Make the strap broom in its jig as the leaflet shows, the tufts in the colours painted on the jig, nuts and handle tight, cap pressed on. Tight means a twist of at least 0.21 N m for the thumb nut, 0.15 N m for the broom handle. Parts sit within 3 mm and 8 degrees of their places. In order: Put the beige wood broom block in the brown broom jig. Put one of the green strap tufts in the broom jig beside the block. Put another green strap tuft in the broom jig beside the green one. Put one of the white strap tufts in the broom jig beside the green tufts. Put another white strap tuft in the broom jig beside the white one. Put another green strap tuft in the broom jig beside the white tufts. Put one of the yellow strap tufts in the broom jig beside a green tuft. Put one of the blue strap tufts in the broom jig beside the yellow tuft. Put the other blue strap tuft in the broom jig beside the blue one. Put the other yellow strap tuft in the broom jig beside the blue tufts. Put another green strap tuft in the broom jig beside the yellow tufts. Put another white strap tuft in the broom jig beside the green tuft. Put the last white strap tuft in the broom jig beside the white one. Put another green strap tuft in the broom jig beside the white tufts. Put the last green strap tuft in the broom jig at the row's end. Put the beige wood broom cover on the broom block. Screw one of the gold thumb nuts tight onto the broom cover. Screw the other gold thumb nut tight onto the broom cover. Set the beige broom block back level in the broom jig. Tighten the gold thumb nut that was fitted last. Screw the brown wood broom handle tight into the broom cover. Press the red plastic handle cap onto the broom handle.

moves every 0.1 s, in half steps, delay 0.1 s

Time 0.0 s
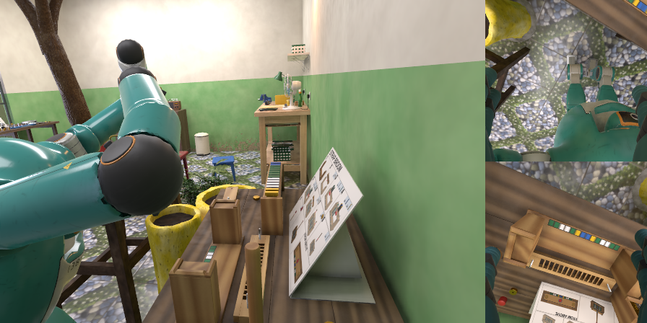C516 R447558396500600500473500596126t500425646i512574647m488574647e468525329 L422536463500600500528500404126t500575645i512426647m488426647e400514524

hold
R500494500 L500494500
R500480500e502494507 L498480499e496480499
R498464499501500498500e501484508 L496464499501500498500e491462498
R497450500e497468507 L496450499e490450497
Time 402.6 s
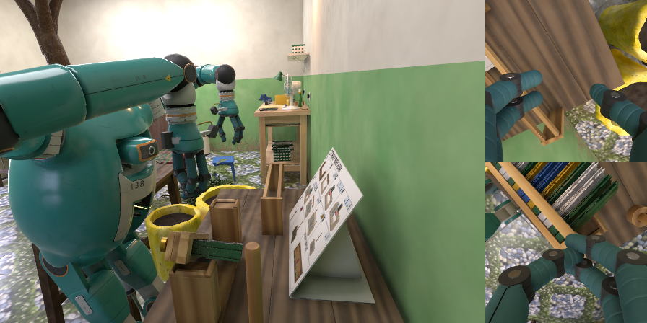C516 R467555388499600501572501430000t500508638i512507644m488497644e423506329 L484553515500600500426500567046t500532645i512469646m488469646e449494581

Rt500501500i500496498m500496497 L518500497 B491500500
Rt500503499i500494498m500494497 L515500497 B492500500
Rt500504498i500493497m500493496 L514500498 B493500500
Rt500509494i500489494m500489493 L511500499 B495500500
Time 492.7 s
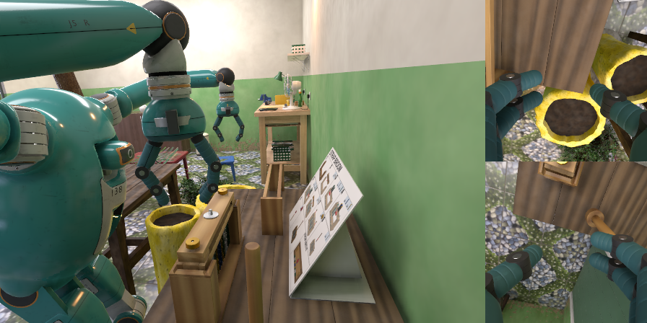C516 R473541354501600500598499518046t500468645i512531646m488531646e415494308 L483555532500600500400500498046t500532645i512469646m488469646e417498566

R457500486500506503500 L494500482499506502500 B513496514
R460502486499504502500 L491504485499506502500 B512496513
R462498490500504500500 L492498488500506500500 B512496513
R465498490500504500500e463508491 L493498489 B511496512
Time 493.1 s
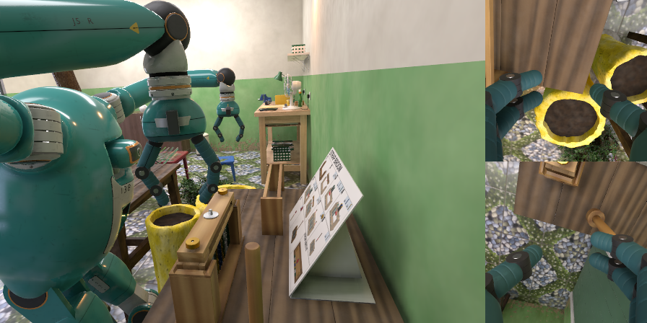C516 R473541354500600500598500519046t500468645i512531646m488531646e417493306 L483555532500600500400500499046t500532645i512469646m488469646e417497567

R469500488500504500500 L496500486500504500500e500498500 B510497511
R470502489500504500500 L494502488500504500500 B509497510
R472496493500504500500 L496492492500504497500 B508497509
R475502493500504503500e481508495 L493504492499504502500 B507497508
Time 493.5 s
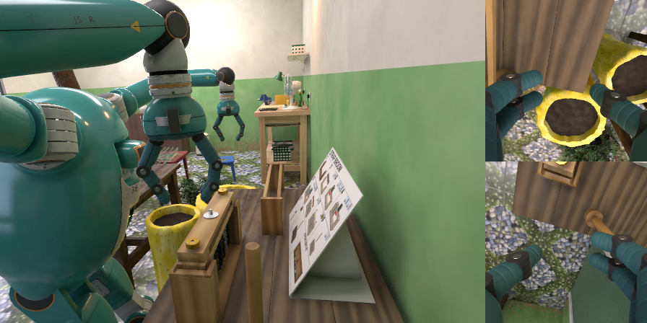C516 R473541354501600500598499519046t500468645i512531646m488531646e418494305 L484555532501600500400501498046t500532645i512469646m488469646e417497567

R481500492 L496500492 B506498506
R484500495500502500500 L498500493500502500500 B505498505
R485500496 L497498495 B504498505
R488500496 B503499504
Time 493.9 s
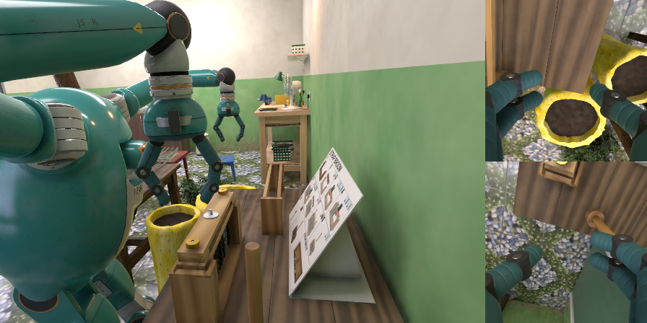C516 R474541354500600500598500519046t500468645i512531646m488531646e419495304 L484555532500600500400500498046t500532645i512469646m488469646e417497567

R493500497
R497500500500502500500 B501500501
hold
R500500500 L498500499
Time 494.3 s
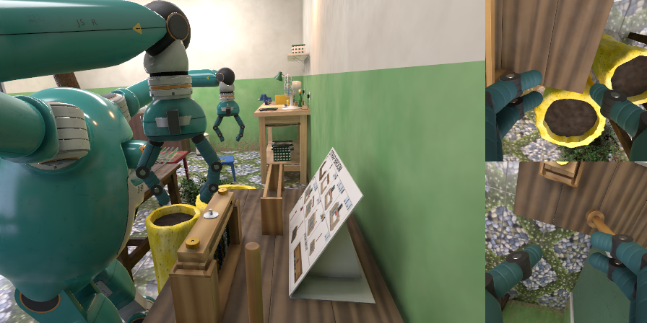C516 R474541354500600500598500518046t500468645i512531646m488531646e419495305 L483555532500600500400500498046t500532645i512469646m488469646e417497567

hold
hold
hold
R504502498500492500500t500497500i500503500m500503500 L500500490500496500500
R508504496500484500500 L501502480500492500500
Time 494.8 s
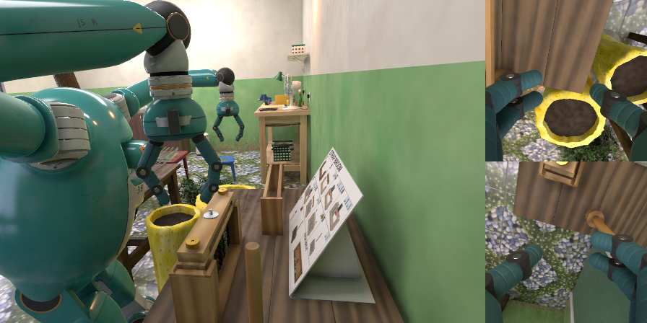C516 R474541354500600500598500519046t500468645i512531646m488531646e419495305 L483555532500600500400500498046t500532645i512469646m488469646e417497567

R512506494500476500500m500503500 L502504463500486500500
R515508494500468500500 L503506448500480500500
R518508494500464500500 L503506433500476500500
R519508495500464500500 L500506423500472500500
